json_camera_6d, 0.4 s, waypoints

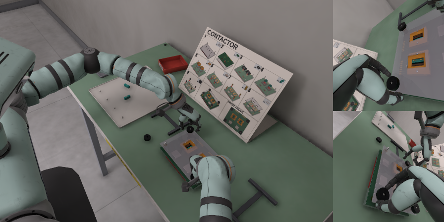R 91 207 824, 0 71 71, -20 -69 69, 17, tips 13 19 104, 12 60 105, 5 36 62. L 88 66 970, 0 71 71, -97 -16 17, 27, tips 13 -12 105, 12 -66 106, 6 -36 62. Base. Camera 1647, 0 -71 -70
{"right": {"position": [0.091, 0.207, 0.824], "rotation": [-0.980, 0.139, -0.141, -0.198, -0.695, 0.691], "gripper": 0.017, "thumb": [0.013, 0.019, 0.104], "index": [0.012, 0.060, 0.105], "middle": [0.005, 0.036, 0.062]}, "left": {"position": [0.088, 0.066, 0.970], "rotation": [-0.237, 0.686, -0.688, -0.972, -0.164, 0.171], "gripper": 0.027, "thumb": [0.013, -0.012, 0.105], "index": [0.012, -0.066, 0.106], "middle": [0.006, -0.036, 0.062]}, "base": [0.000, 0.000, 0.000]}

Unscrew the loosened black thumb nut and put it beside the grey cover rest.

{"right": {"position": [0.091, 0.207, 0.824], "rotation": [-0.980, 0.140, -0.142, -0.199, -0.695, 0.691], "gripper": 0.000, "thumb": [0.014, 0.034, 0.100], "index": [0.015, 0.042, 0.101], "middle": [0.005, 0.036, 0.057]}, "left": {"position": [0.088, 0.066, 0.970], "rotation": [-0.237, 0.686, -0.688, -0.972, -0.164, 0.171], "gripper": 0.028, "thumb": [0.013, -0.012, 0.105], "index": [0.012, -0.066, 0.106], "middle": [0.006, -0.036, 0.062]}, "base": [0.000, 0.000, 0.000]}
